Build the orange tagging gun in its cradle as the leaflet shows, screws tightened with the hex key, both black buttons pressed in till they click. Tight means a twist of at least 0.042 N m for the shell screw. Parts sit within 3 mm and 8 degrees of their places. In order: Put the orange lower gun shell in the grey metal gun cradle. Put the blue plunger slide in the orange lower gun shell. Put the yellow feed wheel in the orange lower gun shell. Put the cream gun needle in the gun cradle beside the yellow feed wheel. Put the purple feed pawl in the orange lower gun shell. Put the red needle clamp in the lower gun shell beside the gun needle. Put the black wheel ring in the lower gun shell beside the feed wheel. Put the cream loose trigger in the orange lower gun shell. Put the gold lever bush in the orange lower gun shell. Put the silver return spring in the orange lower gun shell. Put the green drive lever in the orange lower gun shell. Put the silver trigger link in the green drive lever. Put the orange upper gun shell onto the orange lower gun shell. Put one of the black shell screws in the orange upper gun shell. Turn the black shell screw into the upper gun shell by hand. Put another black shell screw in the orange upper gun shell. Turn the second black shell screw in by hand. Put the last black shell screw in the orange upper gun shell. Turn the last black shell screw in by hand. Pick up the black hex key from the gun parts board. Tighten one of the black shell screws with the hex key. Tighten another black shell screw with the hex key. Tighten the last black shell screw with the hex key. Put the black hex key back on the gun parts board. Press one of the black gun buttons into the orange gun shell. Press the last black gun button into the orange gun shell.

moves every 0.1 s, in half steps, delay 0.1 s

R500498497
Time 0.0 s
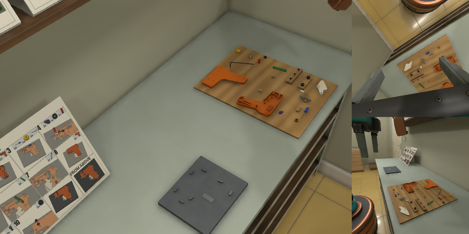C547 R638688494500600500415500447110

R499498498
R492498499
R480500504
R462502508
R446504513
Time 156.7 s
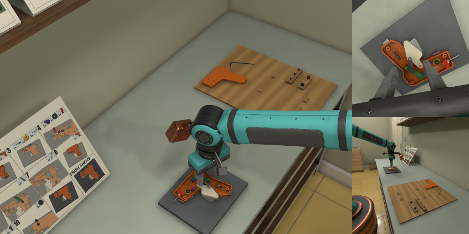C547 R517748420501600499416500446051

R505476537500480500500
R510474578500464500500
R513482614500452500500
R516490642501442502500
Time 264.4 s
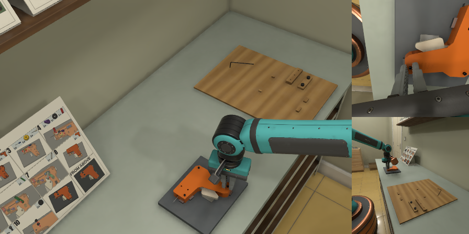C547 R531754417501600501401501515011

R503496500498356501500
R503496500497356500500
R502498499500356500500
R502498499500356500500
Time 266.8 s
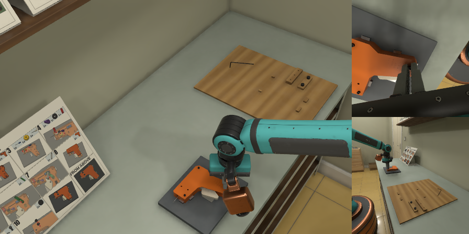C547 R531754417501600501597499475006

R503498500501644502500
R502498499501644502500
R502498499501644502500
R502498499501644502500
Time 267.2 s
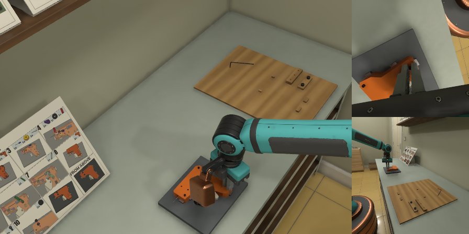C547 R531754417501600500546499411006

R502498499503644500500
R502498499503644500500
R502498499503644500500
R502498499504644502500
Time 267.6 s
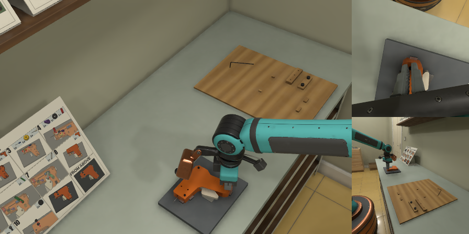C547 R531754417501600500466500406006

R502498499503644500500
R502498499503644500500
R502498499501644502500
R502498499503644500500
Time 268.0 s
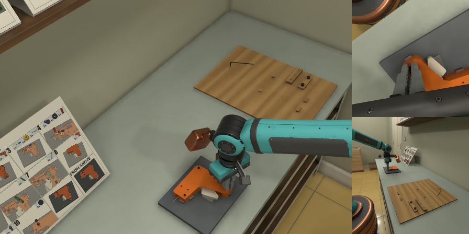C547 R531754417501600500408501462006

R502498499503644500500
R502498499502644499500
R502498499500644500500
R503498500500644500500
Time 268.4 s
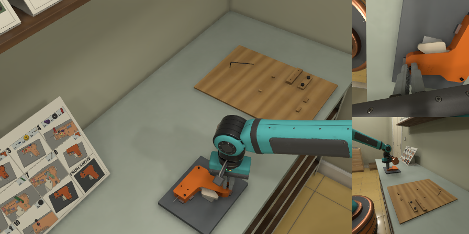C547 R531754417501600501409500542006

R503498500501644502500
R503498500500644500500
R502498499500644500500
R502498499500634500500
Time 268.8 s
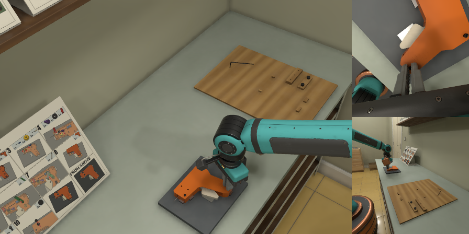C547 R531754417500600501470499595006

R502498499500594500500
R502498499500550500500
hold
hold
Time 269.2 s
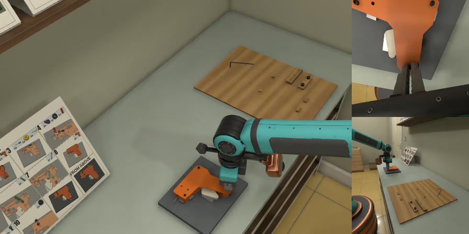C547 R531754417501600501522499598006

hold
R502498499500500500514
R502498499500500500505
R502498499500498500500
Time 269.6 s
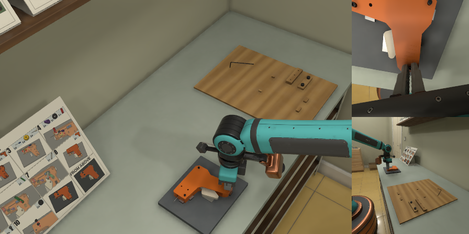C547 R531754417501600500522499598012

R502498499500470500500
R502498499500426500500
R502498499500384500500
R503496500500364500500
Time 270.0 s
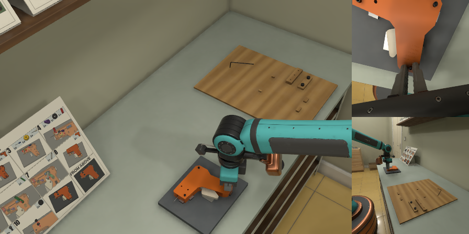C547 R531754417501600500500500600011

R503496500499356498500
R503496500499356498500
R502498499499356498500
R502498499500356500500
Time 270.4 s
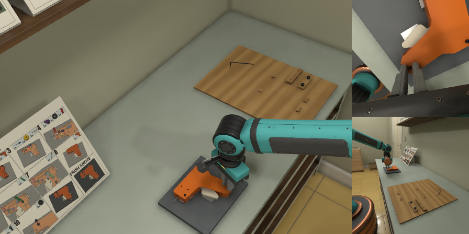C547 R531754417501600500420501560011

R502498499498356501500
R502498499498356501500
R502498499498356501500
R502498499500356500500
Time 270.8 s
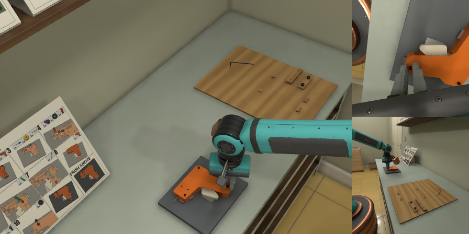C547 R531754417501600500400501492011

R502498499500356500500
R503498500500356500500
R503498500497356500500
R503498500497356500500
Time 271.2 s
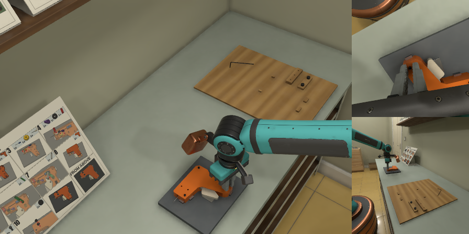C547 R531754417501600501439502421011

R502498499497356500500
R502498499497356500500
R502498499497356500500
R503496500497356500500
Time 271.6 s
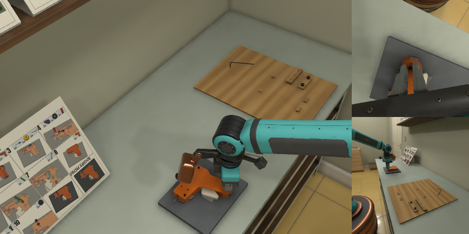C547 R531754417501600501517500401011

R502498499497356500500
R502496499500356500500
R502498499500356500500
R502498499499356498500
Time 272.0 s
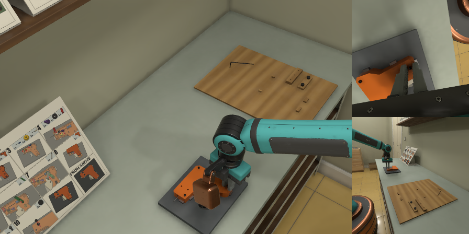C547 R531754417500600501589500455011

R503498500499356498500
R502498499499376498496
R502498499499420498500
R502498499499462498500
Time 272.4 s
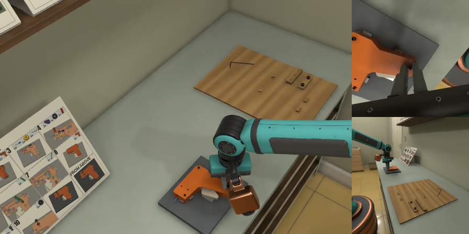C547 R531754417500600501598499521006

R502498499500490500497
hold
hold
R502498499500522500506
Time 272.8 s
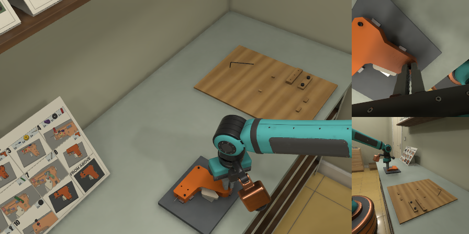C547 R531754417501600501595499530006

R503498500500564500500
R503498500500608500500
R503498500501634502500
R502498499501642502500
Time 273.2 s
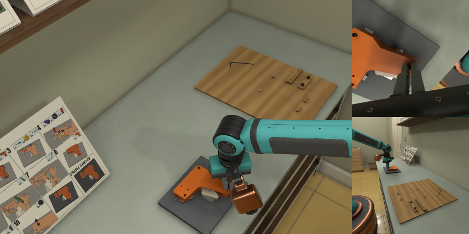C547 R531754417501600500600499493006

R502498499501644502500
R502498499501644502500
R502498499501644502500
R502498499501644502500
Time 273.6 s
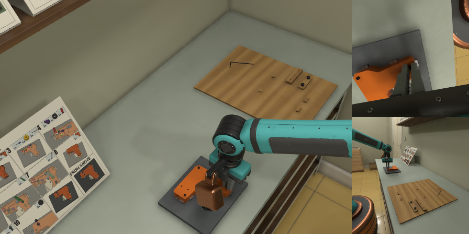C547 R531754417501600500554499416006

R502498499503644500500
R502498499503644500500
R502498499503644500500
R502498499503644500500
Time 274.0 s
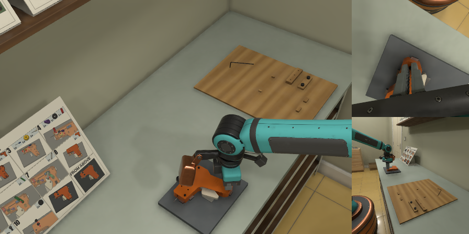C547 R531754417501600500474500403006

R502498499503644500500
R502498499503644500500
R502498499503644500500
R502498499503644500500
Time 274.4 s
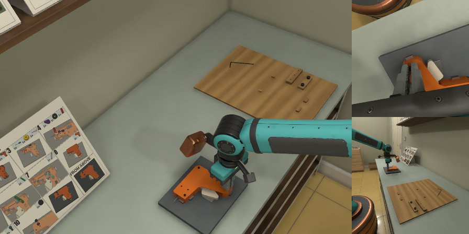C547 R531754417501600500416501445006

R502498499503644500500
R502498499503644500500
R502498499501644502500
R502498499501644502500
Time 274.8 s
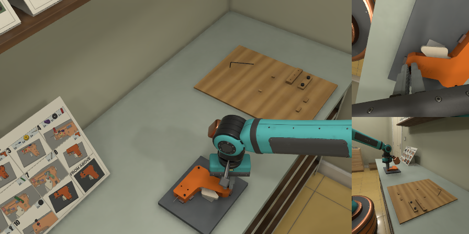C547 R531754417501600501406500535006

R502498499501644502500
R503498500500644500500
R502498499500644500500
R503498500500644500500
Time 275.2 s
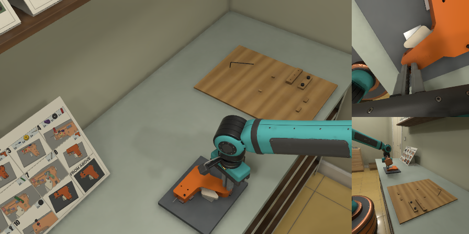C547 R531754417500600501462499593006

R502498499500632500500
R502498499500590500500
hold
hold
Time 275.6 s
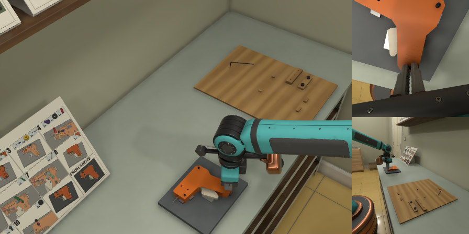C547 R531754417501600501519499598006

R502498499500502500500
hold
hold
R503498500500500500514
R503498500500500500506
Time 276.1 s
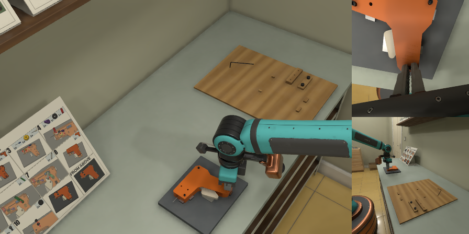C547 R531754417501600501521499598010

hold
R502498499
hold
R502490499
R502480499
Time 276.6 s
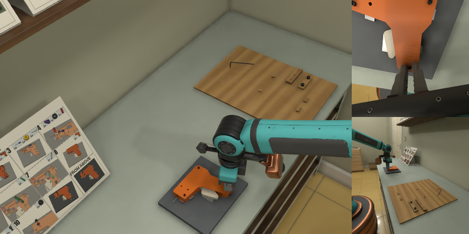C547 R531754417501600500522499598012

R504462515
R508444538500500500505
R512444578
R516458617
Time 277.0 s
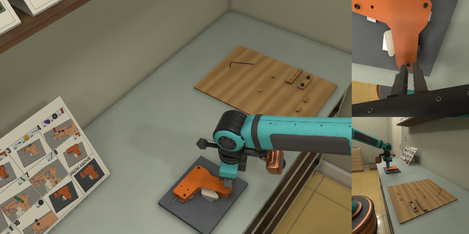C547 R532748420501600500521499598017

R520478644500500500497
R522492656
R525496659501498502500
R525500659
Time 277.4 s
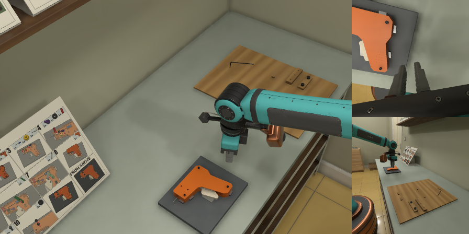C547 R534744443501600500521500598017

R524498661
R524500661
R524500661
R523500660
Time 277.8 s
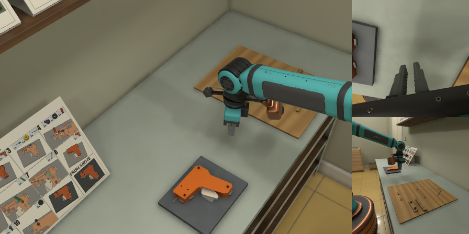C547 R538744469500600499520501598014

R523498660
R523498660
R523498660502498499500
R523500660
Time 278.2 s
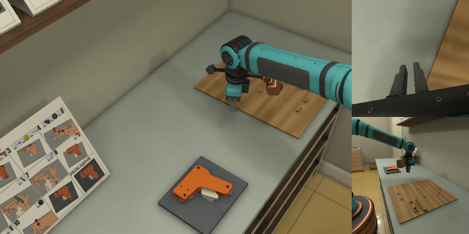C547 R542744496500600500520500598014

R523500660
R523500660
R523500660
R523500660501500502500
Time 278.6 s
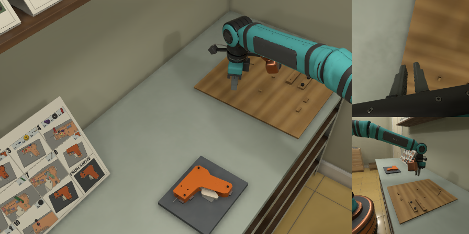C547 R546744522501600499519500598014

R523500660
R523498660
R522504656
R521510651503498500500
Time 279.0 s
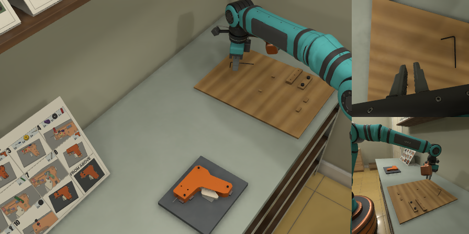C547 R549744549500600499519501598014

R516526627
R513544601
R508552560
R504550530
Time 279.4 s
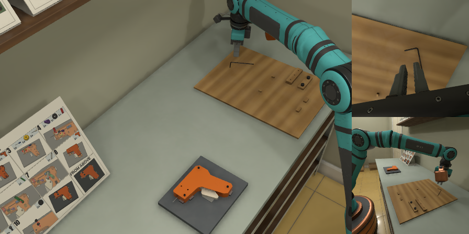C547 R552749569500600500518500598014

R502534509
R499516498
R500504497500500500500
hold
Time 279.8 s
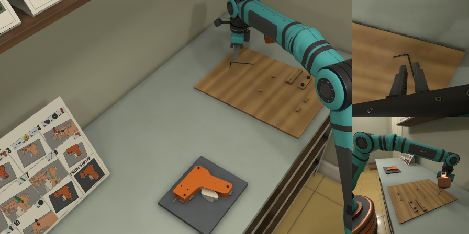C547 R553755572500600500518500598014

R499498498
hold
hold
hold
R499496496
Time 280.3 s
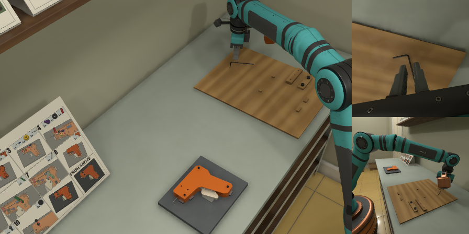C547 R552755572500600500518500598014

hold
R496496495
hold
hold
hold
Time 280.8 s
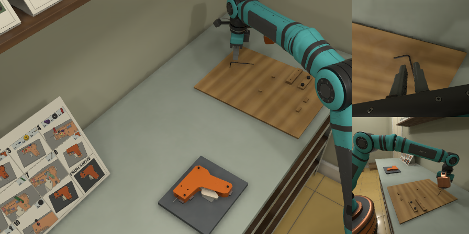C547 R552755572500600500518500598014

R502510499
R502520499
R502530499
R502528499
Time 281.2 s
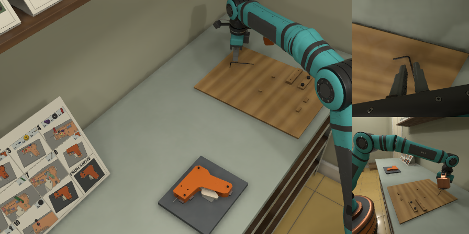C547 R552758572500600500518500598014

R500522497
R500514497
R500508497
hold
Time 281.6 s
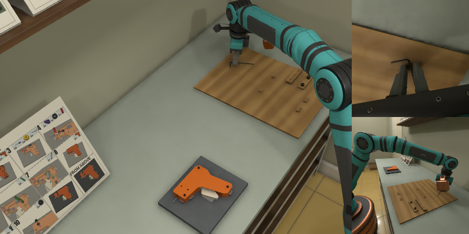C547 R552761572500600500518500598014

R499500498
R499498498
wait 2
R500498497502500499486
hold
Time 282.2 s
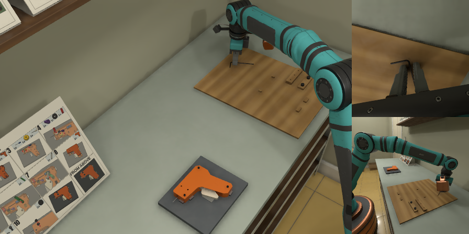C547 R552762572500600500518500598014

hold
hold
R502496499
R502492499
R502486499
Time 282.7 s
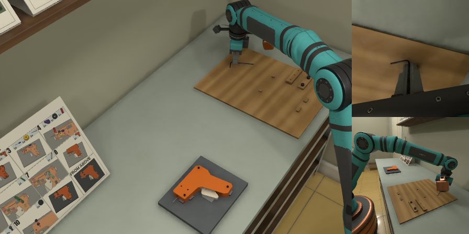C547 R552762572500600500518500598003

R499476498
R499470498
R499468498
R500472497
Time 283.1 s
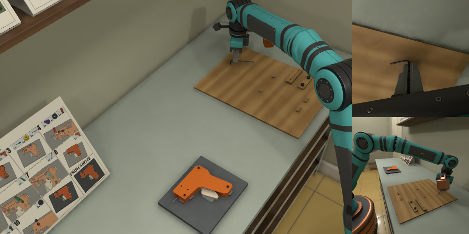C547 R552758572500600500518500598003

R500480497
hold
hold
hold
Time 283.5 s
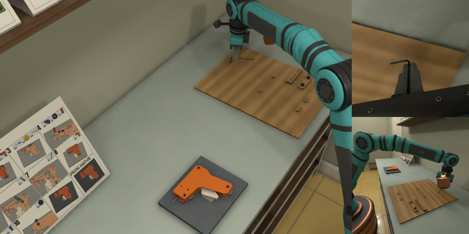C547 R552756572500600500518500598003

R508484488498494501508
R521474472497484500500
R547470443496472501500
R569476414493460501508
R588488393493452501500
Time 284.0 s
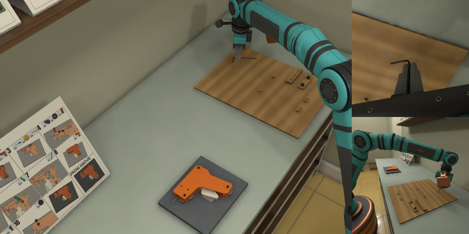C547 R556753567500600499508501600003

R598492383492448499500
R600496379490446498500
R600496379492446496500
R600498379491446495500
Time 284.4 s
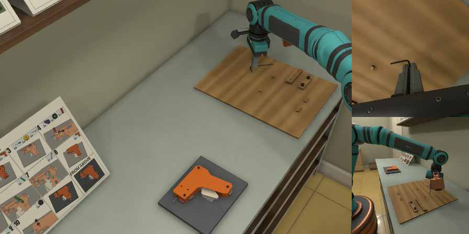C547 R574752546501600493475507597003

R600496379492446496500
R598496377491446495500
R598496380492446494500
R598500383492446494500
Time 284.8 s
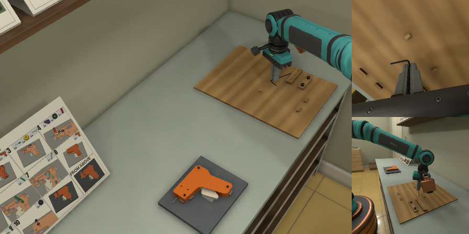C547 R590752526506599490447512584003

R590506389493450495500
R577518405495456494500
R560528425496464495500
R539534453496474495500
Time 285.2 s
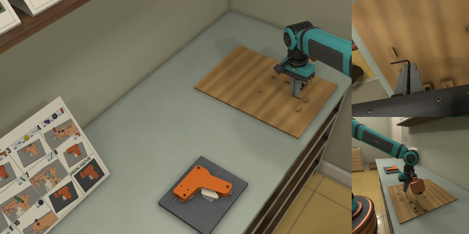C547 R603754511511599489428515568003

R519536476497484497500
R507528489499492498500
R502522496
R500512497
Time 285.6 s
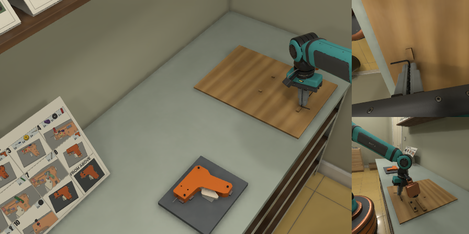C547 R607760507514598489422518560003

R500508497
R500508497
R500510497500500500508
hold
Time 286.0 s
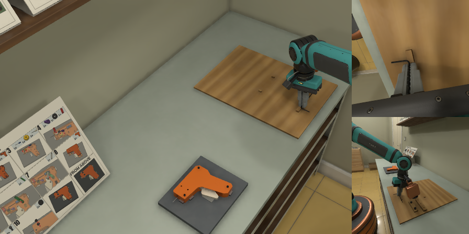C547 R607761506514598489422517560004

hold
hold
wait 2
R500482500503500503500
R499462508506500508500
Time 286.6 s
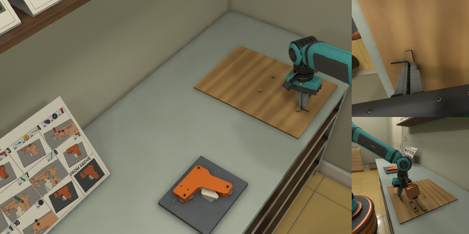C547 R607761506514598489422517560003

R490442542518500522500
R479438582529500535500
R468452622538502549500
R462472643542502554500
